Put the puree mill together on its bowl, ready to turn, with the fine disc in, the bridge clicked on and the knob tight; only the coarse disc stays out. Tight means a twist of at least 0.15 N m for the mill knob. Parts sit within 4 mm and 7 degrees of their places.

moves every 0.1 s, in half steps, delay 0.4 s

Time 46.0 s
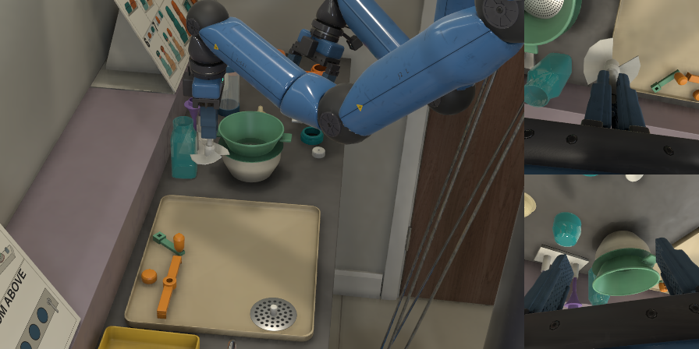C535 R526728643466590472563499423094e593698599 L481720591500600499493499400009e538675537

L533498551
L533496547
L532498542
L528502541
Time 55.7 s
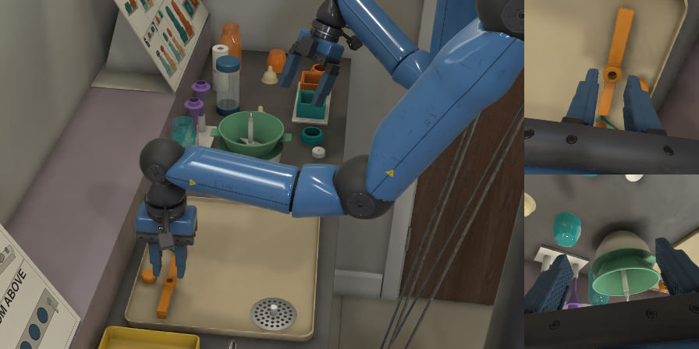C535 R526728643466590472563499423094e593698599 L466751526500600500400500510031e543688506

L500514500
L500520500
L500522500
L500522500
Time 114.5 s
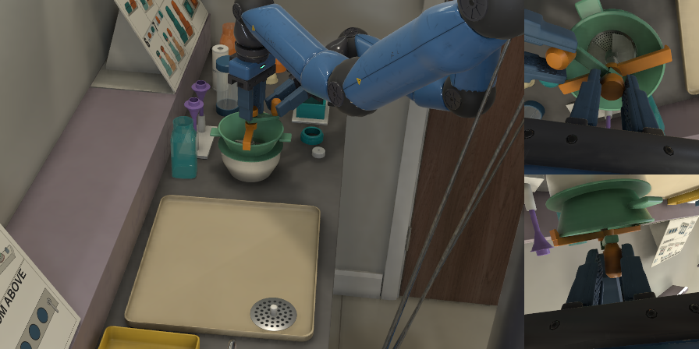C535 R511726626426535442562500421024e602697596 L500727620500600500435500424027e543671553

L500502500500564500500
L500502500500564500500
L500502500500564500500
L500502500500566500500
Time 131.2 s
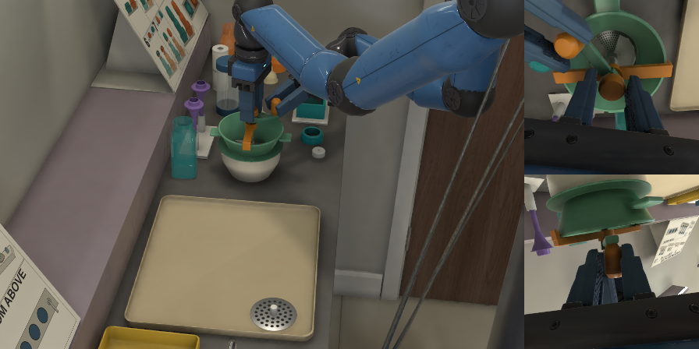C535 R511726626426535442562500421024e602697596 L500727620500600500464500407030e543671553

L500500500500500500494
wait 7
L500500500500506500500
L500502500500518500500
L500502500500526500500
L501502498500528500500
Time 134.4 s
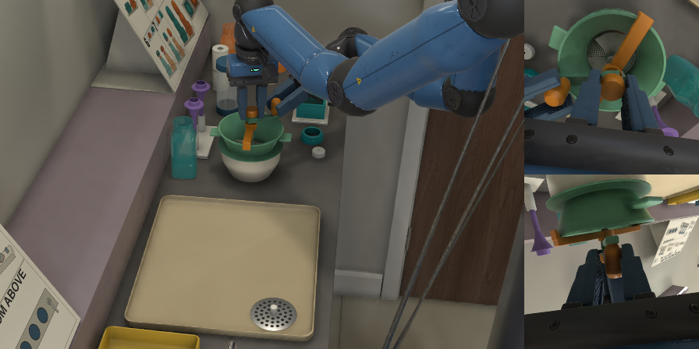C535 R511726626426535442562500421024e602697596 L500727620500600500402500482027e543672553

L501502498500528500500
L501502498500528500500
L500502500501528498500
L500502500501528498500
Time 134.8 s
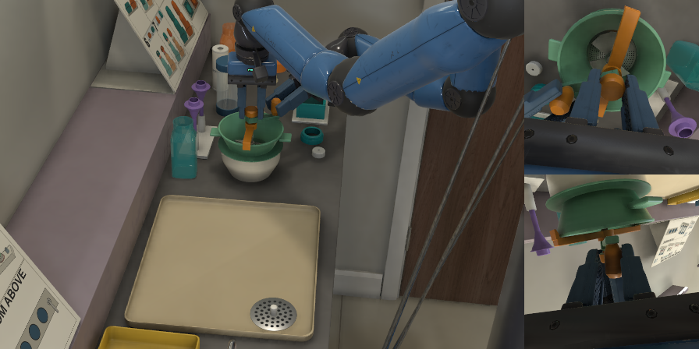C535 R511726626426535442562500421024e602697596 L500727620500600500400500504027e543671553

L500500500500530500500
L500502500500530500500
L500502500500528500500
L500502500500528500500
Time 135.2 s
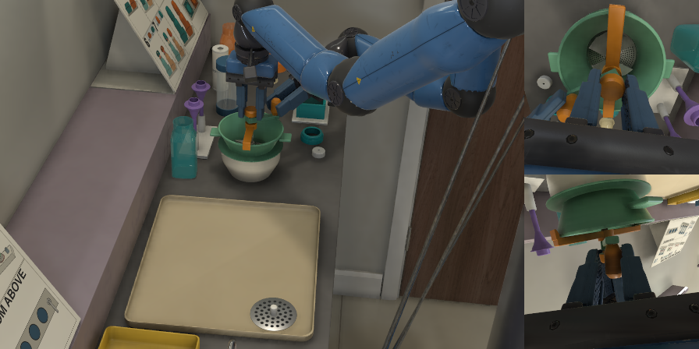C535 R511726626426535442562500421024e602697596 L500727620500600500403500525027e543671553

L500502500500528500500
L500502500500528500500
L500502500500528500500
L500502500500528500500
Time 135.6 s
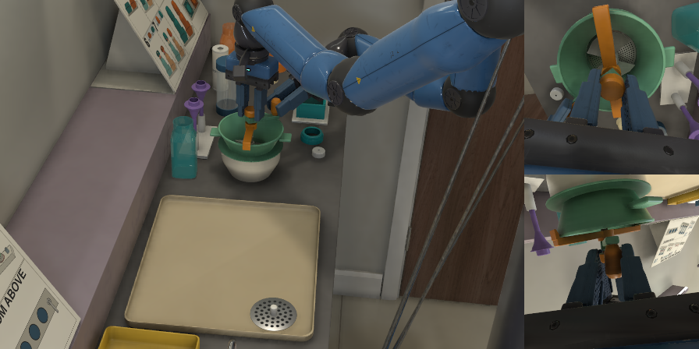C535 R511726626426535442562500421024e602697596 L500727620500600500411500546027e543671553

L500502500500528500500
L500502500500528500500
L500502500500528500500
L500502500500528500500
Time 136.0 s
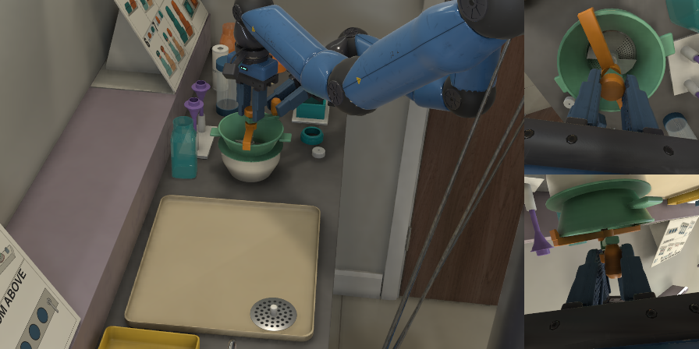C535 R511726626426535442562500421024e602697596 L500727620500600500423500564027e543671553

L500502500500528500500
L500502500500528500500
L500502500500528500500
L500502500500528500500
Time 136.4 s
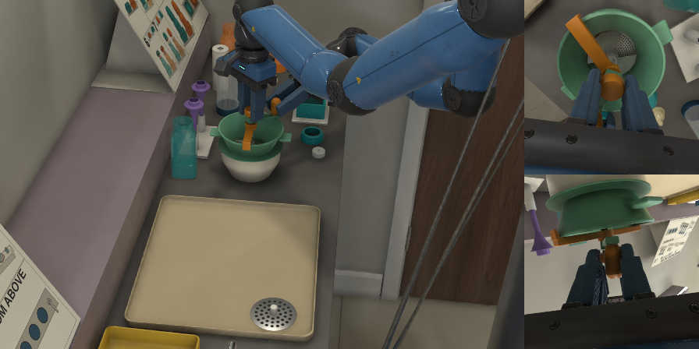C535 R511726626426535442562500421024e602697596 L500727620500600500439500579027e543671553

L500502500500528500500
L500502500500528500500
L500502500500528500500
L500502500500528500500
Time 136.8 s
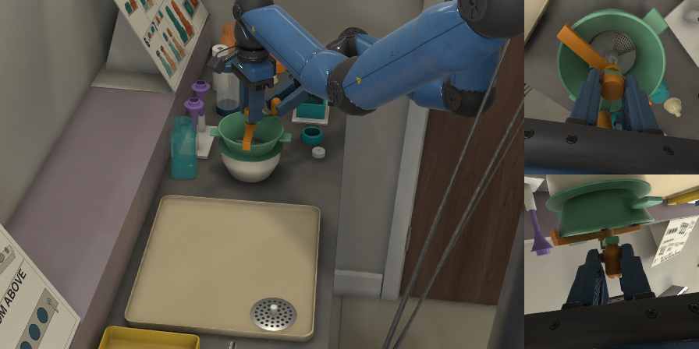C535 R511726626426535442562500421024e602697596 L500727620500600500458500591027e543671553

L500502500500528500500
L500502500500528500500
L500500500501528498500
L500502500501528498500
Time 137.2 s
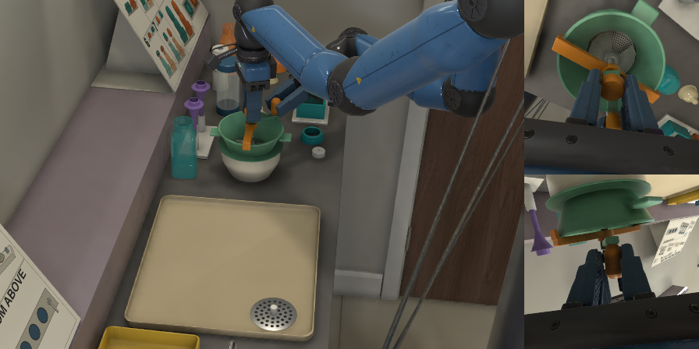C535 R511726626426535442562500421024e602697596 L500727620500600500478500598027e543671553

L500502500500528500500
L500502500502528501500
L500502500502528501500
L500502500500528500500
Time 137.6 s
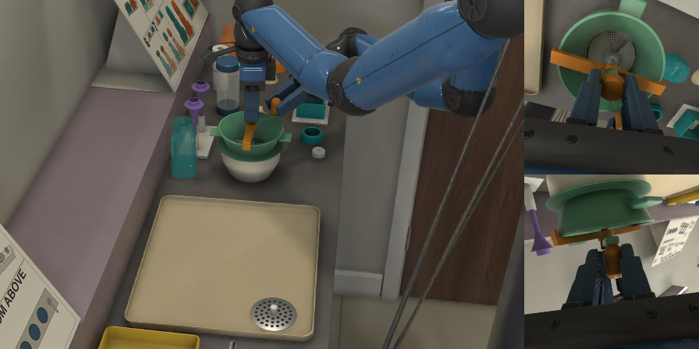C535 R511726626426535442562500421024e602697596 L500727620501600500500500600027e543671553

L500502500500528500500
L500500500500528500500
L500502500500528500500
L500502500500528500500
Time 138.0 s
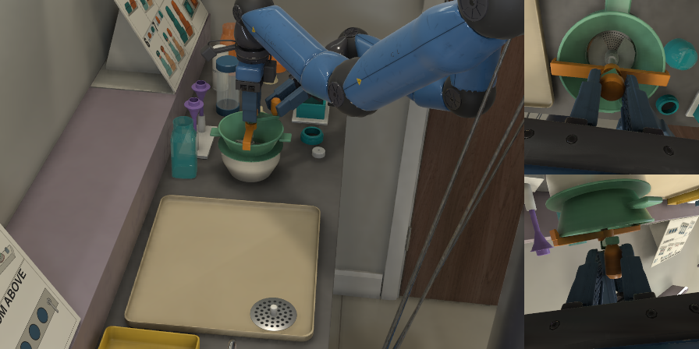C535 R511726626426535442562500421024e602697596 L500727620500600500522500598027e543672552

L500502500500528500500
L500500500500528500500
L500502500500528500500
L500502500500528500500
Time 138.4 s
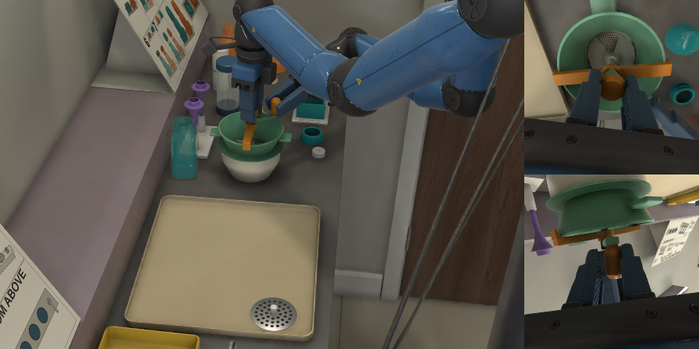C535 R511726626426535442562500421024e602697596 L500727620500600500542500591027e543672553

L500502500501522498500
hold
L500502500500502500500
hold
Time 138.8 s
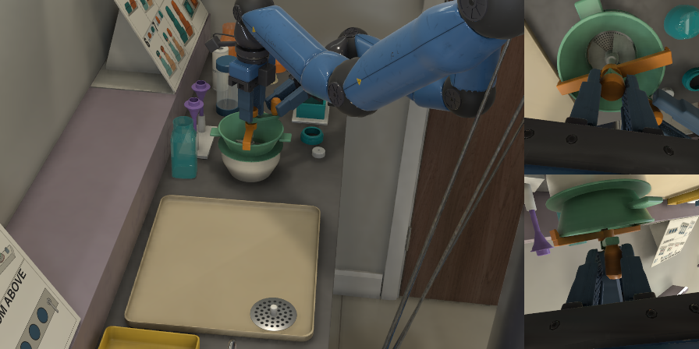C535 R511726626426535442562500421024e602697596 L500727620500600500561500579027e543672552

hold
L500502500500500500514
L499500502500500500509
hold
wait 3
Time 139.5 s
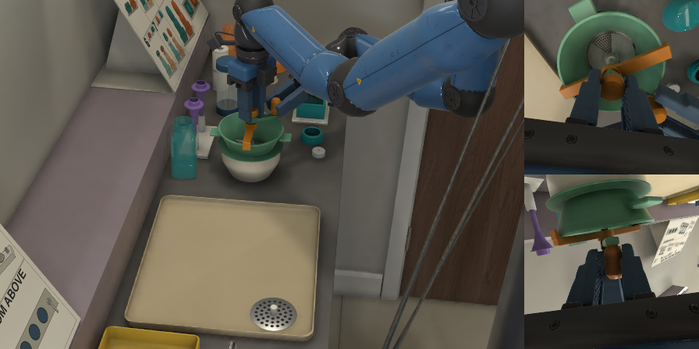C535 R511726626426535442562500421024e602697596 L500727620500600500567500574027e543672553

hold
hold
L501498498500476500500
L500500500500436500500
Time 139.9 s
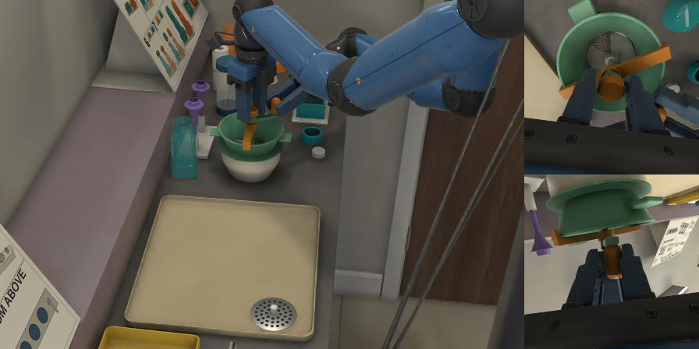C535 R511726626426535442562500421024e602697596 L500728620500600500567500574036e543671553

L500500500500408500500
L500500500500400500500
L501500498500400500500
L501500498500400500500
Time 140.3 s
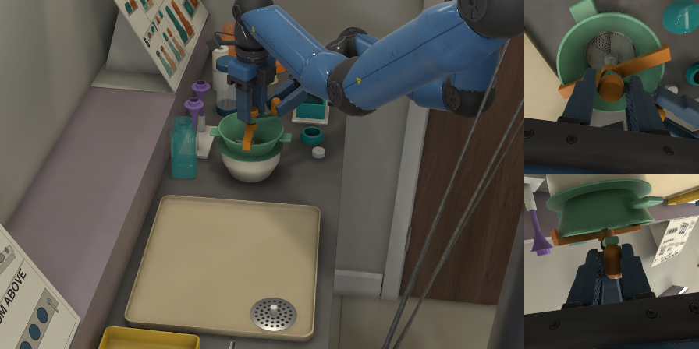C535 R511726626426535442562500421024e602697596 L500727620500600500561500579036e543671553

L500498500500398500500
L500498500500398500500
L500500500500400500500
L500500500500400500500
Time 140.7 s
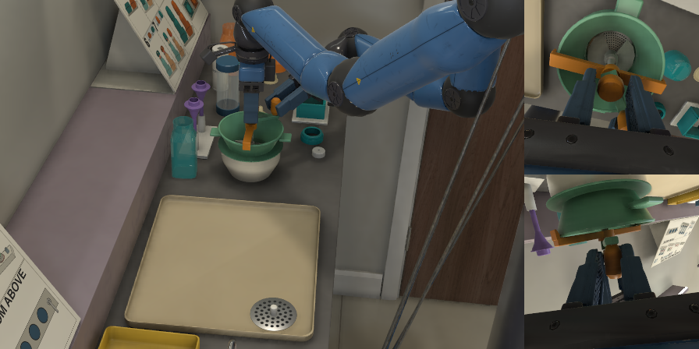C535 R511726626426535442562500421024e602697596 L500728620500600500492500600036e543672552

L500500500500400500500
L500500500500400500500
L500500500499400498500
L500498500501398498500
